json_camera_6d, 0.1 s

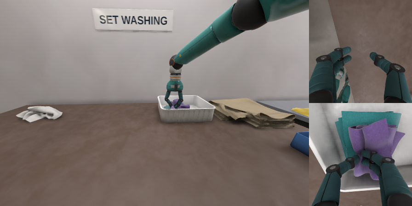R 110 15 601, 0 94 34, 100 1 -3, 3, tips 0 -10 144, 12 10 146, -12 10 146. L -524 26 119, -15 88 45, 14 -44 89, 44, tips 0 31 145, 12 -30 147, -12 -30 147. Base. Head -42 20. Camera 283, 0 -94 -34
{"right": {"position": [0.110, 0.015, 0.601], "rotation": [0.029, -0.341, 0.940, 1.000, 0.012, -0.026], "gripper": 0.003, "thumb": [0.000, -0.010, 0.144], "index": [0.012, 0.010, 0.146], "middle": [-0.012, 0.010, 0.146]}, "left": {"position": [-0.524, 0.026, 0.119], "rotation": [-0.978, -0.200, 0.055, 0.140, -0.437, 0.889], "gripper": 0.044, "thumb": [0.000, 0.031, 0.145], "index": [0.012, -0.030, 0.147], "middle": [-0.012, -0.030, 0.147]}, "base": [0.000, 0.000, 0.000], "head": [-0.733, 0.348]}

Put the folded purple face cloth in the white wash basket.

{"right": {"position": [0.102, 0.012, 0.600], "rotation": [0.029, -0.341, 0.940, 1.000, 0.013, -0.027], "gripper": 0.000, "thumb": [0.000, -0.002, 0.141], "index": [0.012, 0.004, 0.143], "middle": [-0.012, 0.002, 0.143]}, "left": {"position": [-0.524, 0.027, 0.119], "rotation": [-0.978, -0.200, 0.056, 0.140, -0.436, 0.889], "gripper": 0.044, "thumb": [0.000, 0.031, 0.145], "index": [0.012, -0.030, 0.147], "middle": [-0.012, -0.030, 0.147]}, "base": [0.000, 0.000, 0.000], "head": [-0.733, 0.348]}
